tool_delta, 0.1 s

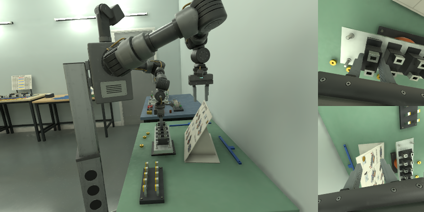R 196 190 903, 0 100 0, -100 0 0, 44. L -9 425 1232, 1 100 1, 1 1 -100, 35. Base. Camera 552, -1 23 97, 100 6 0

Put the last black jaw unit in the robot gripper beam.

R500500500 L500500503499499500465 B500500500
